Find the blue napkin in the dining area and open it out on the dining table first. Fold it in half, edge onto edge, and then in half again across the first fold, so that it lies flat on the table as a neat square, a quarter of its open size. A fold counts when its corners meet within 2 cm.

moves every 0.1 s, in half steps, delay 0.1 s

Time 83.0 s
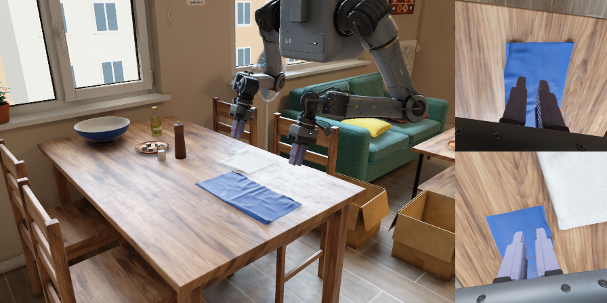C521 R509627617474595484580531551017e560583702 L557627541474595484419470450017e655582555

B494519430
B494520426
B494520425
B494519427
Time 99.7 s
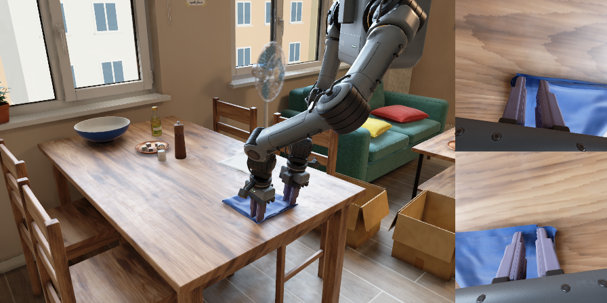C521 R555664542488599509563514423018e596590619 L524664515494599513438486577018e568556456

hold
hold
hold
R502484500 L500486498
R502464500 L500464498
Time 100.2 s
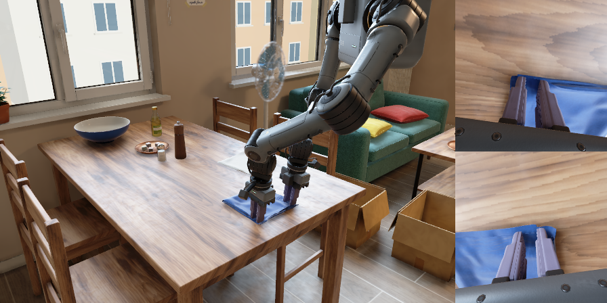C521 R555664542488599509563514423018e596590619 L524664515494599513438486577017e568556456

R500442498500500502500 L498440500502500500500
R500426498500500504500 L498426502504500498500
R502416498498500508500 L500416502506500496500
R502414498498500508500 L500412500508502496500e499456472
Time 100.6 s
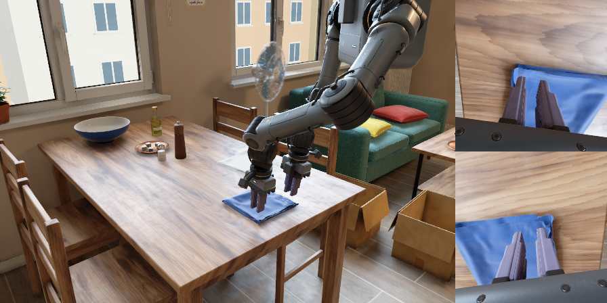C521 R555652542487599508562515423018e597590620 L524652515494599515438485577018e569551452

R502430498500498506500 L500428500508502496500
R500450496500498506500 L498452500
R502476500 L500476502502500498500
hold
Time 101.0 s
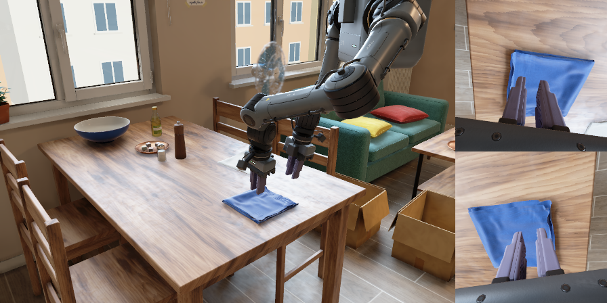C521 R556636541481598506562517424018e597590622 L524637515497598519438483576018e569544447

R500500500
hold
hold
hold
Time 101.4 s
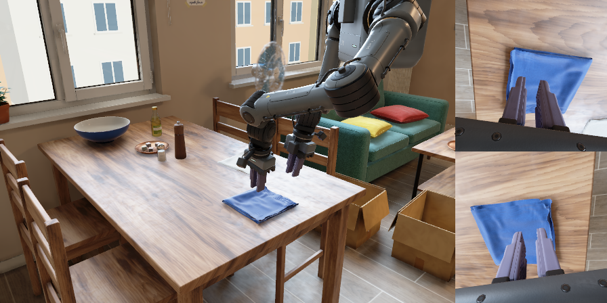C521 R556636541481598507562517424018e596590622 L524636515497598520438482576018e569543447

R500500500500500500540 L500500500500500500540
R500500500500500500540 L500500500500500500540
R500500500500500500540 L500500500500500500540
R500500500500500500540 L500500500500500500540
R500500500500500500540 L500500500500500500540
R500500500500500500540 L500500500500500500540
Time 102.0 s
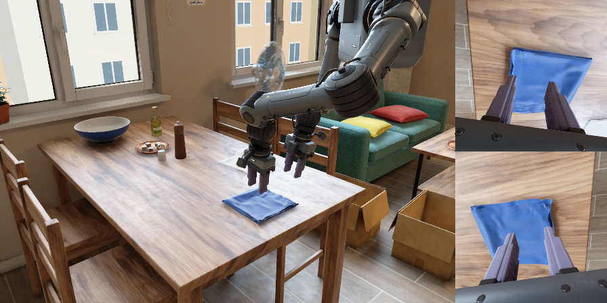C521 R556636541481598507562517424044e596590622 L524636515497598520438482576048e569543447

R500500500500500500536 L500500500500500500537
hold
hold
hold
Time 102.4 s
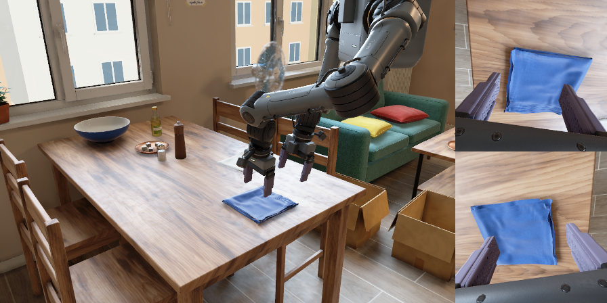C521 R556636541481598507562517424094e596590622 L524636515497598520438482576089e569543447

hold
hold
hold
hold
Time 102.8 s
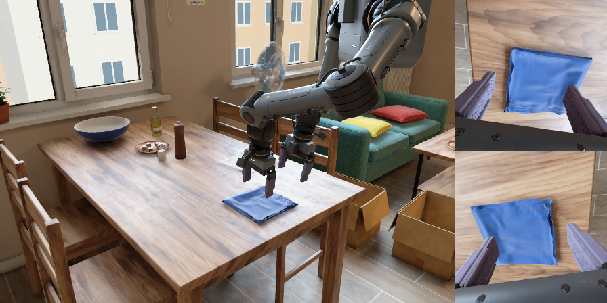C521 R556636541481598507562517424094e596590622 L524636515497598520438482576094e569543447

hold
hold
hold
hold
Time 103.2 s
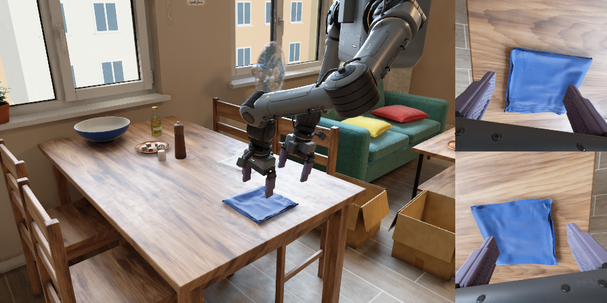C521 R556636541481598507562517424094e596590622 L524636515497598520438482576094e569543447

done
